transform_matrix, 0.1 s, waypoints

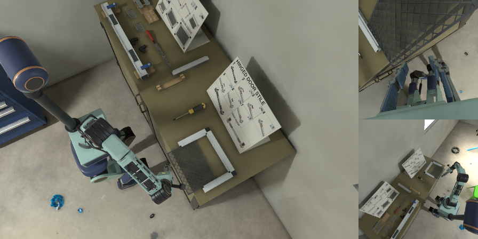R 284 -372 18, 29 36 -89, -30 -84 -44, 60. Base. Camera 234 -600 1355, 16 33 -93, 88 -47 -1
matrix: 0.910 -0.299 0.286 0.284 -0.392 -0.845 0.364 -0.372 0.133 -0.443 -0.886 0.018; gripper: 0.060
base: 0.000 0.000 0.000

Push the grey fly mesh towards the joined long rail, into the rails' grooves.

matrix: 0.999 -0.042 0.027 0.294 -0.043 -0.999 0.031 -0.390 0.026 -0.033 -0.999 0.029
